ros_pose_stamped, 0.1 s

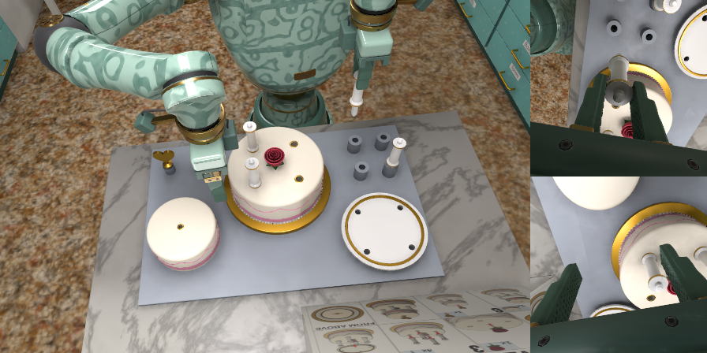R 508 -275 217, 0 0 -100, -100 9 0, 80. L 405 20 256, 0 1 -100, 98 -18 -1, 25. Base. Camera 894 -256 784, -53 9 -84, 26 96 -6
right_pose: {position: {x: 0.5081, y: -0.2747, z: 0.2172}, orientation: {x: 0.673, y: -0.740, z: 0.002, w: 0.001}}
right_gripper: {position: 0.0796}
left_pose: {position: {x: 0.4055, y: 0.0198, z: 0.2560}, orientation: {x: -0.769, y: -0.639, z: 0.000, w: 0.004}}
left_gripper: {position: 0.0246}
base: {forward: 0.0000, left: 0.0000, turn_left: 0.000}

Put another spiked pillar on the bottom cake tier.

right_pose: {position: {x: 0.5073, y: -0.2747, z: 0.2166}, orientation: {x: 0.673, y: -0.740, z: 0.003, w: 0.001}}
left_pose: {position: {x: 0.4056, y: -0.0294, z: 0.2632}, orientation: {x: -0.769, y: -0.639, z: 0.000, w: -0.001}}
left_gripper: {position: 0.0158}
